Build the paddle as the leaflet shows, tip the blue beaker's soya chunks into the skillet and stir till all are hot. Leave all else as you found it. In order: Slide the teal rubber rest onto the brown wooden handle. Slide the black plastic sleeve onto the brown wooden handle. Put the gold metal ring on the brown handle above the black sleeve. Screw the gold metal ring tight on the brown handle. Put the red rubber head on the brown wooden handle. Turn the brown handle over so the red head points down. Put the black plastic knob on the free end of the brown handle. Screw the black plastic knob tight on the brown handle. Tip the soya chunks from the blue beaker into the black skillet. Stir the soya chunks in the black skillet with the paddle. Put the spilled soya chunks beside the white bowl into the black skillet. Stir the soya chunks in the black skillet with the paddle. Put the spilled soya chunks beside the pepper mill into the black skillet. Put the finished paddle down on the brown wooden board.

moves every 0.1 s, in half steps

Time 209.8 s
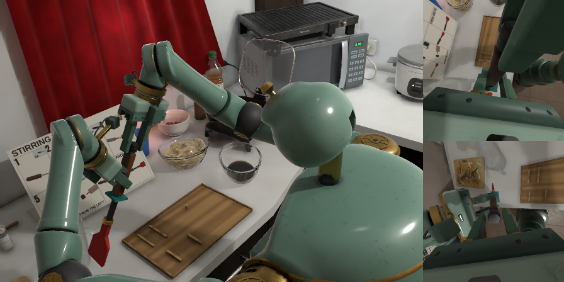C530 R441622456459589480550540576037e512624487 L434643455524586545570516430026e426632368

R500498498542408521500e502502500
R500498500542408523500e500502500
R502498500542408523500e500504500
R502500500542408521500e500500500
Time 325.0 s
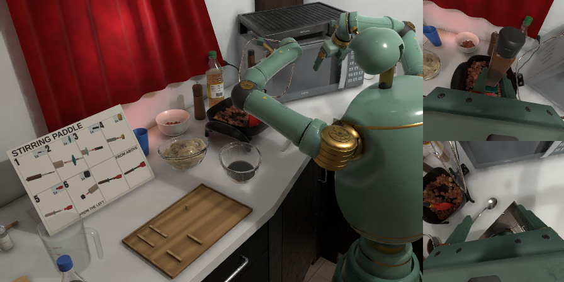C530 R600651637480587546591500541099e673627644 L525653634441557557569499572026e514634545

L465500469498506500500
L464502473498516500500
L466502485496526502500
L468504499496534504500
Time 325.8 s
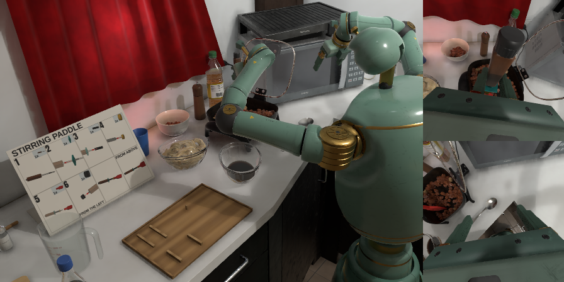C530 R600651637480587546591500541099e673627644 L513653631464558573590500544026e501645529

L467496529504526502500
L467496531504514500500
L467498533502498502500
L469498533502486502500
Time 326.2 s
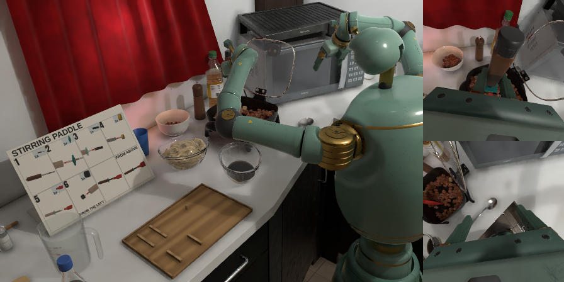C530 R600651637480587546591500540099e673627644 L504653638475558578595499531026e502648531

L477498534502476502500
L487498536502470502500
L509498534502476502500
L529498530502486502500
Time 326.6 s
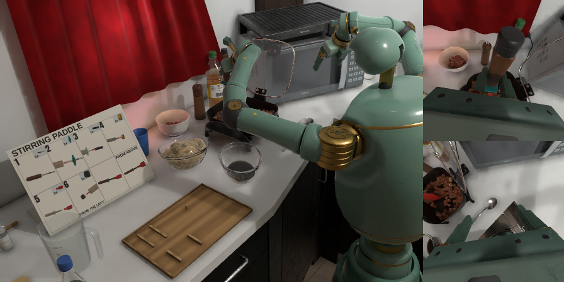C530 R600651637480587546591500540099e673627644 L501653645462558572589500546026e508646540

L538498525e522488528
L542498523
L544496521
L542498521
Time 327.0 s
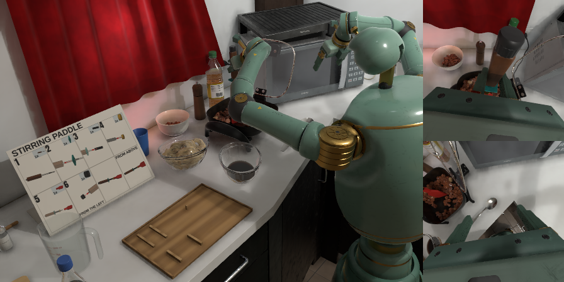C530 R600651637480587546591500540099e673627644 L510653651459557571587500550026e513644546

L542498523
L542498521
L544496519502504500500
L544496517502510500500
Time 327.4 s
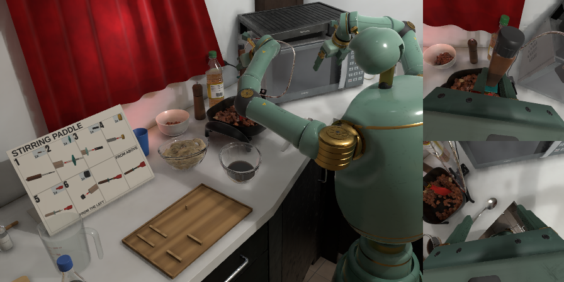C530 R600652638480587546591500540099e673627644 L518653656459557571587500549026e518643552

L540498511502522500500
L534498501500532500500
L528498494500536498500
L524498492500536498500
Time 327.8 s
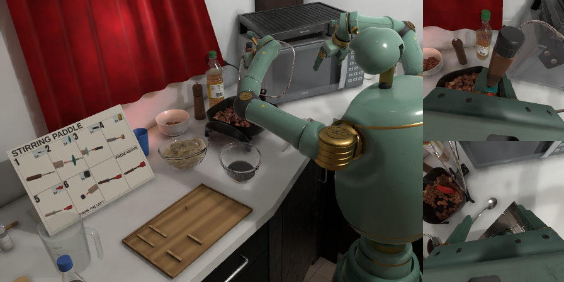C530 R600652638480587546591500541099e673627644 L526653658472557578594501533026e516645550

L522498492500536498500
L522498492500538498500
L518498490500538498500
L516498490500538500500
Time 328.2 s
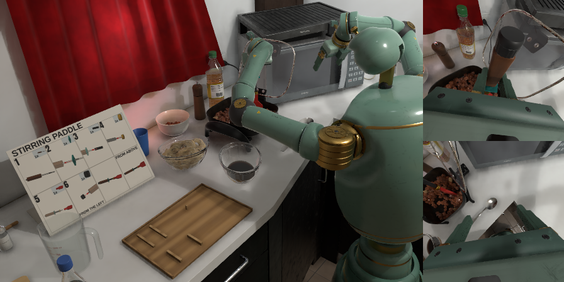C530 R600652637480587546591500541099e673627644 L531653656498557582600500502026e512649547

L514498488500536500500
L514498488500536500500
L514498488500536500500
L512498488500534500500
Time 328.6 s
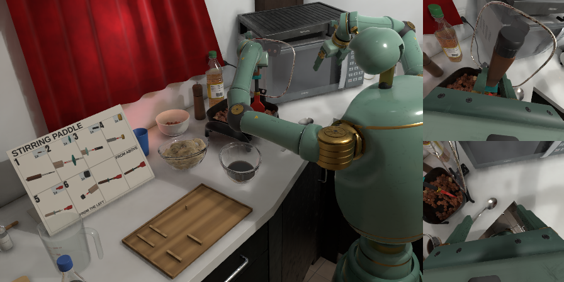C530 R600652637480587546591500540099e673627644 L534653654518557580598500478026e511653545

L508498492500522500500
hold
hold
hold
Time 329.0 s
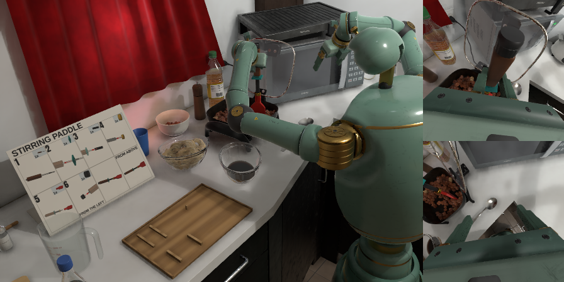C530 R600652637480587546591500540099e673627644 L535653653528557577594500466026e511654546

hold
hold
L502498500
hold
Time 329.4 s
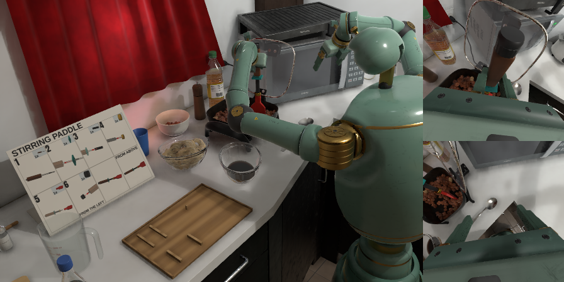C530 R600652637480587546591500540099e673627644 L535653653528557577594500466026e511654546

hold
hold
hold
hold
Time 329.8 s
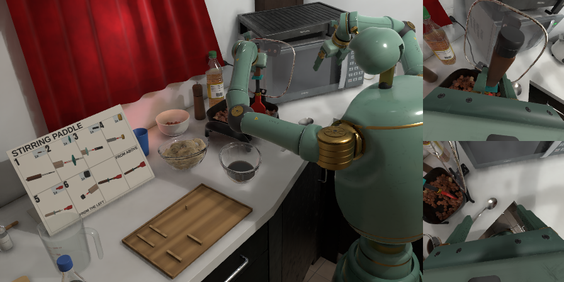C530 R600652637480587546591500541099e673627644 L535653653528557577594500466026e511653546

hold
L482496500504496500500e494496492
L464494503506494500500
L454494507504492500500
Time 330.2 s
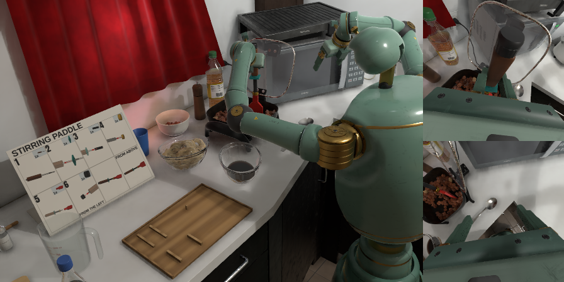C530 R600651637480587546591500540099e673627644 L531652653526556579595501468026e510653545

L454498513502492500500
L456498517500492500500
L456498517500492500500
L454498517502490502500
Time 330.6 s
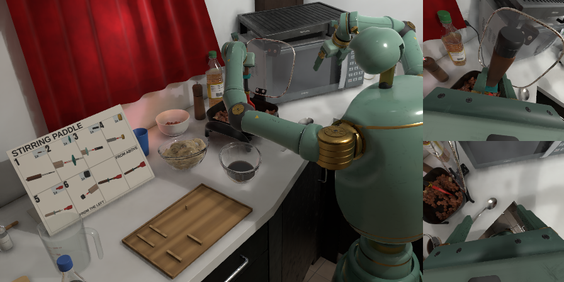C530 R600651637480587546591500540099e673627644 L522652657523555580596499473026e512652547

L452500517502490502500
L450504517500490504500
L450508517500490506500
L452504507502488502500
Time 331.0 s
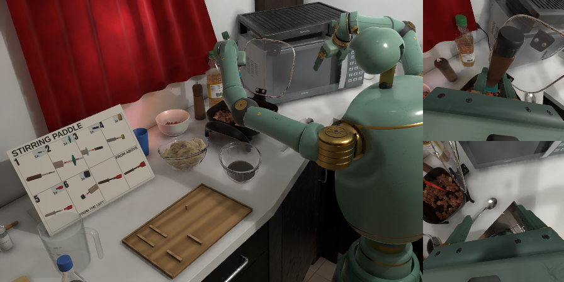C530 R600652637480587546591500540099e673627644 L512652660517556581598500480026e515649550

L454504495502482502500
L462506489502472502500
L470504489500466502500
L476502488498462504500
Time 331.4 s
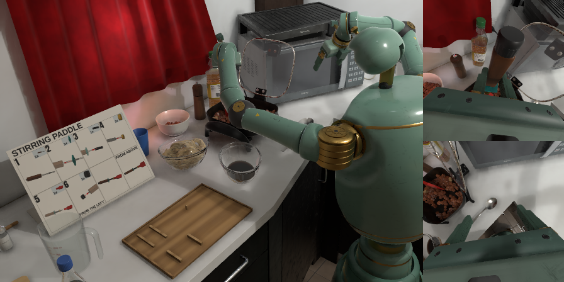C530 R600651637480587546591500541099e673627644 L504652659502555584600498498026e512650546

L478502488498462506500
L484498488500462502500
L484498486500462500500
L486498486500464502500
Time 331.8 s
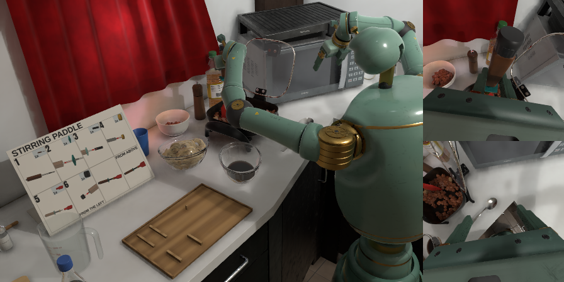C530 R600651637480587546591500540099e673627644 L500652656478555581596500527026e510648544

L486498486498464502500
L488500484498462502500e508480506
L490498484500462502500
L490498482500462500500
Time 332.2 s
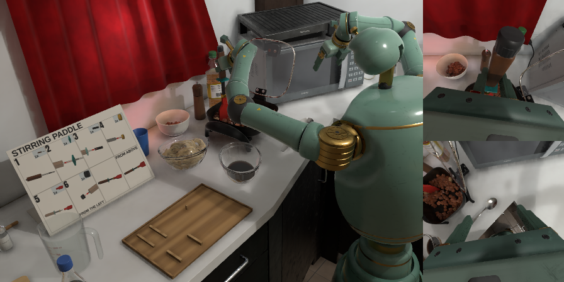C530 R600652638480587546591500540099e673627644 L497652653456554571585501552026e512645546

L494498484498464498500
L502500496498466500500
L508500508498470500500
L520498522498482500500
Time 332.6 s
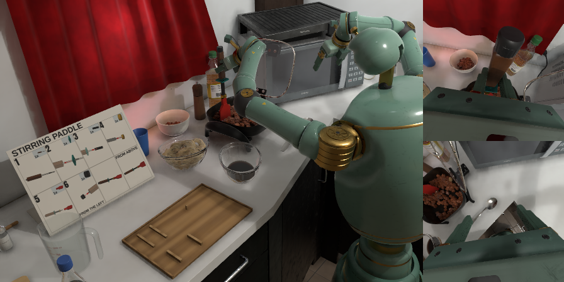C530 R600651637480587546591500540099e673627644 L496652653439555558569501572026e518642552

L529498531
L533498535500506500500
L533498537502516500500
L533498537502524500500
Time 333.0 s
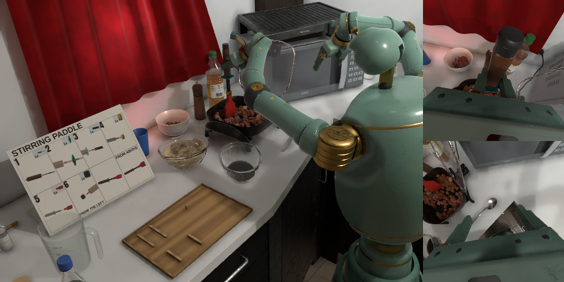C530 R600651637480587546591500540099e673627644 L502652660441555559571502570026e526641558

L535498537502530500500
L541498531502530498500
L544500521502526498500
L546502507502528496500e480504486
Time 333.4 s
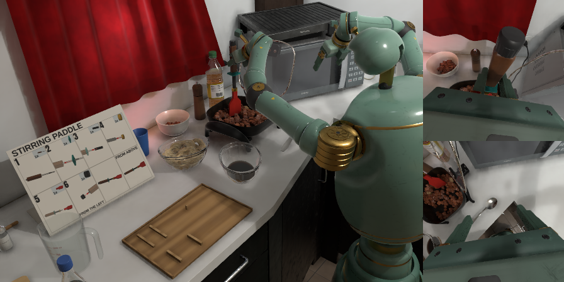C530 R600651637480587546591500541099e673627644 L511652666454555569584502554026e527642559

L542500493502530498500e466506475
L538496481500534500500e461510471
L536496477500536500500e459514465
L536498473500532500500
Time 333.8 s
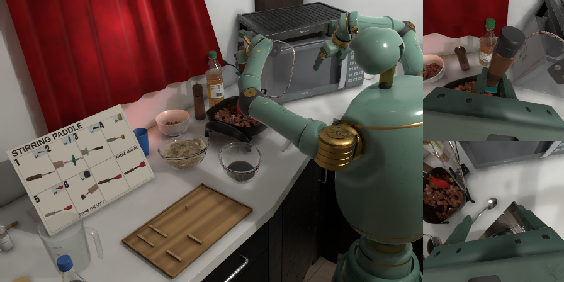C530 R600651637480587546591500541099e673627644 L518652665470555578593501536026e519644553

L537498469500526500500
L537496465
L533498463500500500500
L531500463498484500500
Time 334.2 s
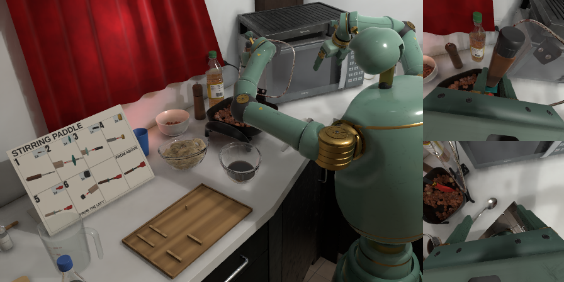C530 R600651637480587546591500541099e673627644 L527652657481554582597501522026e514646548

L525500462498474500500
L507498462498472500500
L487498462498476498500
L471498467498486498500
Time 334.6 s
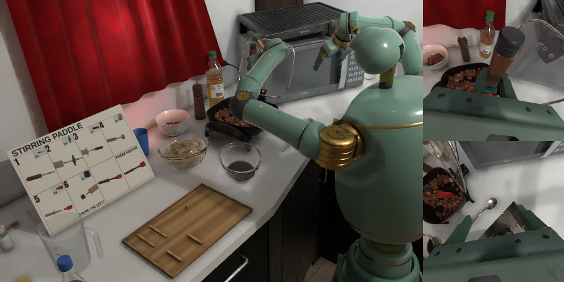C530 R600651638480587546591500540099e673627644 L528652650466554577592501540026e513643547

L461498471498494500500
L460498473
L460498475
L460498475
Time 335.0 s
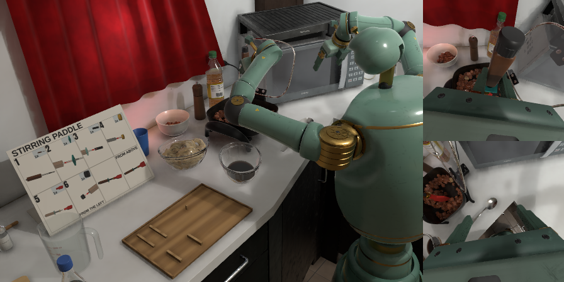C530 R600652637480587546591500541099e673627644 L521652645464555575591501542026e508644541

L460498475e477504464
L458498475e479502466
L460498477500502500500e481504468
L462500483500512500500
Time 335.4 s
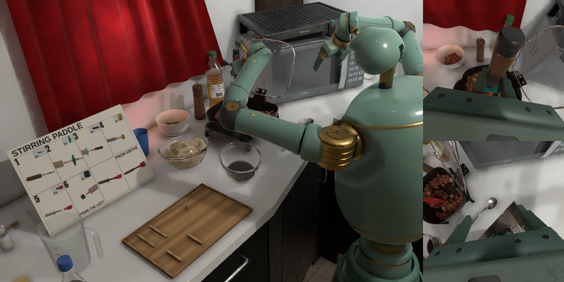C530 R600651637480587546591500541099e673627644 L511652639465555576591500542026e504645534

L462500489498522502500
L468500495498530504500
L474504500498536504500
L478506504498536506500
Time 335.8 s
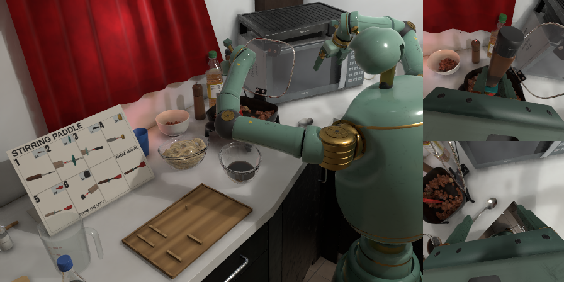C530 R600651637480587546591500540099e673627644 L505651638484555582598498521026e500649528

L480508504498536508500
L486506506498538504500
L490500504500538500500
L492498504500538502500
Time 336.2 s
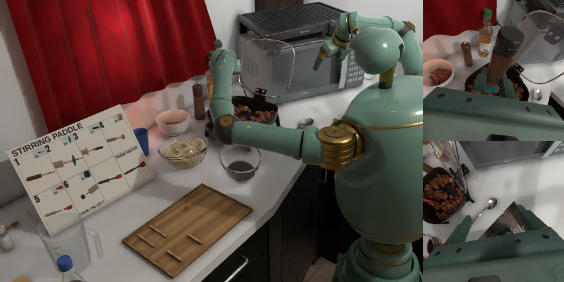C530 R600652637480587546591500541099e673627644 L502652639506555583600500493026e500652528

L492500504500536502500
L494498504502536502500
L494496506502536502500
L490496506500536502500
